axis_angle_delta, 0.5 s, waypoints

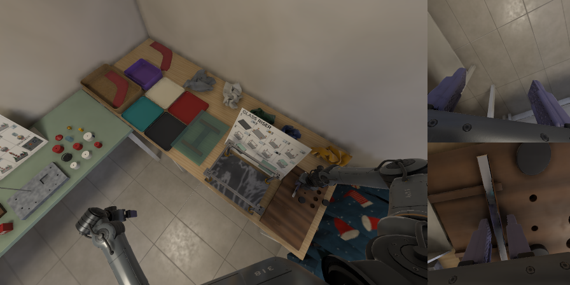R 193 -553 38, 0 0 -100, -81 -59 0, 26. L 304 395 204, 0 0 -100, 0 100 0, 94. Base. Head -17 68. Camera 215 -17 1028, 36 -11 -92, -30 -96 0

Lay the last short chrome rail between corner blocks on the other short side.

right position: 0.0 0.0 0.0; gripper: 0.0
left position: 0.0 0.0 0.0
base: 0.0 0.0 0.0
